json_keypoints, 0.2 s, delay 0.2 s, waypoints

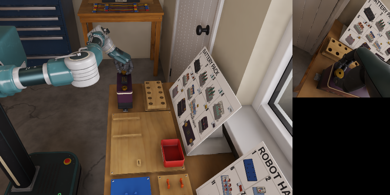R 519 196 118, 0 0 -100, 99 -10 0, 19, tips 16 29 124, 25 62 126, 6 64 126, -10 43 56, -22 42 51. Camera 563 -749 758, 6 75 -65, 100 -6 2
{"arm": {"points": [518.8, 195.5, 238.3, 499.4, 198.0, 118.3, 538.6, 194.0, 118.3], "thumb": [15.7, 28.7, 124.1], "index": [24.6, 62.3, 126.0], "middle": [6.3, 64.1, 126.0], "ring": [-10.1, 43.4, 55.8], "little": [-21.7, 41.8, 50.6]}}

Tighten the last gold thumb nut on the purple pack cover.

{"arm": {"points": [518.7, 194.7, 238.3, 491.4, 198.3, 118.3, 546.6, 191.5, 118.4], "thumb": [15.4, 19.7, 124.1], "index": [23.1, 75.1, 125.1], "middle": [6.3, 74.1, 124.9], "ring": [-10.1, 41.4, 59.8], "little": [-21.7, 39.9, 54.6]}}
